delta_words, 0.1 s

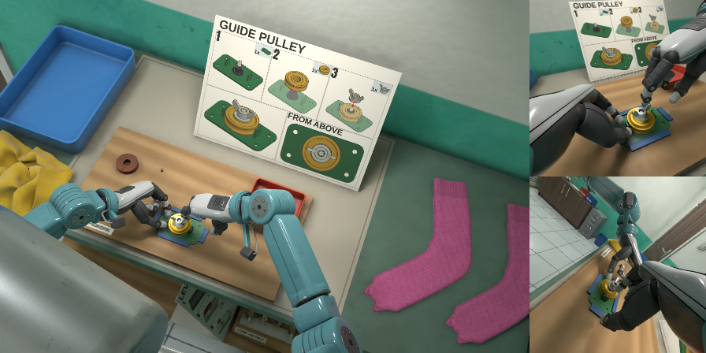R -66 1098 520, -20 98 8, -91 -21 37, 31, tips 15 16 125, 14 80 126, 6 44 74. L -149 1124 546, 54 81 -20, -35 1 -94, 4, tips 19 -32 124, 17 -59 124, 7 -44 72. Base. Camera 1155, 5 86 50, 100 -6 0

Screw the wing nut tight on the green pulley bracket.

R left 6 down 1 near 11 ccw 3 close 3t500499500i501494500m500500500 L left 1 down 7 near 1 tipleft 1 open 5t496502501i499495501m500500500
